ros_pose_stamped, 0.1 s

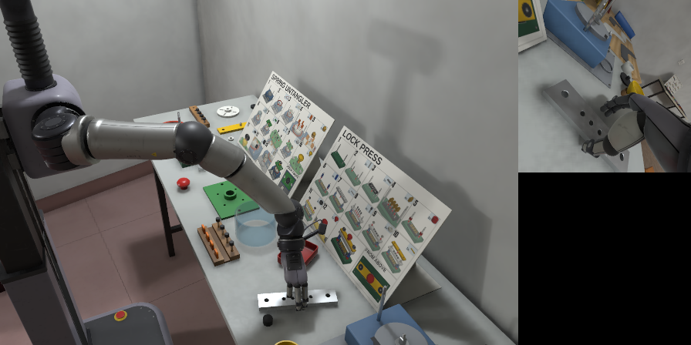R 492 -460 26, 0 0 -100, -32 -95 0, 55, tips 13 5 105, 20 73 105, 5 73 105, -8 34 55. Base. Camera 126 -1096 887, 32 76 -57, 91 -40 -2
pose: {position: {x: 0.4924, y: -0.4596, z: 0.0259}, orientation: {x: 0.986, y: -0.164, z: 0.000, w: 0.000}}
gripper: {position: 0.0545}
thumb: {thumb_x: 0.0127, thumb_y: 0.0055, thumb_z: 0.1048}
index: {index_x: 0.0196, index_y: 0.0725, index_z: 0.1052}
middle: {middle_x: 0.0053, middle_y: 0.0727, middle_z: 0.1053}
ring: {ring_x: -0.0084, ring_y: 0.0340, ring_z: 0.0555}
base: {forward: 0.0000, left: 0.0000, turn_left: 0.000}

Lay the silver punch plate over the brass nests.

pose: {position: {x: 0.4927, y: -0.4592, z: 0.0117}, orientation: {x: 0.986, y: -0.164, z: 0.000, w: 0.000}}
gripper: {position: 0.0549}
index: {index_x: 0.0196, index_y: 0.0727, index_z: 0.1052}
middle: {middle_x: 0.0053, middle_y: 0.0730, middle_z: 0.1052}
ring: {ring_x: -0.0084, ring_y: 0.0341, ring_z: 0.0553}
base: {forward: -0.0001, left: 0.0001, turn_left: 0.000}
